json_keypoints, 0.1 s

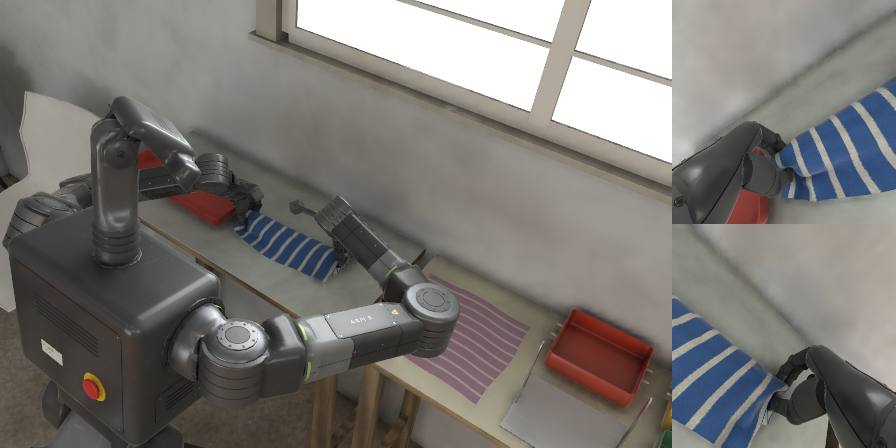R 573 -80 802, 0 0 -100, 99 16 0, 21, tips 15 29 125, 24 65 125, 6 65 126, -10 41 64, -22 39 58. L 531 181 799, 0 0 -100, -99 -15 0, 3, tips 16 -38 123, 24 -57 125, 7 -54 124, -10 -43 56, -22 -42 51. Base. Camera -319 -608 1757, 65 41 -64, 58 -81 7
{"right": {"points": [573.3, -80.7, 922.0, 553.3, -83.7, 802.0, 593.3, -77.0, 802.0], "thumb": [14.5, 29.3, 124.7], "index": [23.9, 65.2, 125.3], "middle": [6.0, 64.6, 125.6], "ring": [-10.1, 41.3, 63.6], "little": [-21.5, 38.8, 58.5]}, "left": {"points": [531.2, 181.2, 918.8, 519.9, 179.5, 798.8, 542.3, 182.8, 798.8], "thumb": [15.6, -37.9, 123.1], "index": [23.6, -56.8, 124.5], "middle": [6.6, -54.2, 124.5], "ring": [-9.7, -42.5, 55.9], "little": [-21.8, -41.8, 50.9]}, "base": [0.0, 0.0, 0.000]}

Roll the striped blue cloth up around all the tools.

{"right": {"points": [573.0, -82.2, 925.8, 552.5, -85.3, 805.8, 593.7, -78.5, 805.8], "thumb": [14.6, 29.0, 124.8], "index": [23.9, 66.1, 125.5], "middle": [6.0, 64.7, 125.7], "ring": [-9.8, 41.2, 65.3], "little": [-21.3, 38.8, 58.5]}, "left": {"points": [531.2, 181.3, 918.3, 521.2, 179.8, 798.3, 541.0, 182.7, 798.3], "thumb": [15.6, -42.0, 122.0], "index": [22.6, -54.8, 123.9], "middle": [6.4, -51.8, 123.5], "ring": [-10.7, -42.4, 55.5], "little": [-21.1, -41.1, 51.3]}, "base": [0.0, -0.1, 0.000]}
